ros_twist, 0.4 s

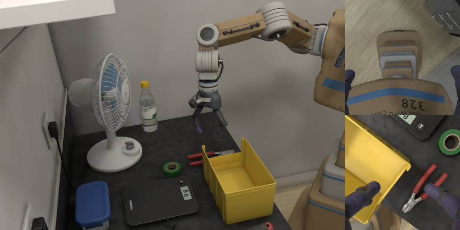R 496 -431 914, 14 7 -99, -18 -98 -9, 60, tips 0 -38 146, 0 38 146. L 281 -41 1123, 0 0 -100, 0 -100 0, 126, tips 0 75 146, 0 -74 147. Camera 1346 39 1565, -70 -50 -51, -54 84 -8

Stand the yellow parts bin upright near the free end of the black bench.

right_twist: {linear: {x: 0.157, y: 0.102, z: 0.016}, angular: {x: -0.16, y: -0.53, z: 1.43}}
right_gripper: {position: 0.060}
right_thumb: {thumb_x: 0.000, thumb_y: 0.000, thumb_z: 0.000}
right_index: {index_x: 0.000, index_y: 0.000, index_z: 0.000}
left_twist: {linear: {x: 0.000, y: 0.000, z: 0.000}, angular: {x: 0.00, y: 0.00, z: 0.00}}
left_gripper: {position: 0.126}
left_thumb: {thumb_x: 0.000, thumb_y: 0.000, thumb_z: 0.000}
left_index: {index_x: 0.000, index_y: 0.000, index_z: 0.000}
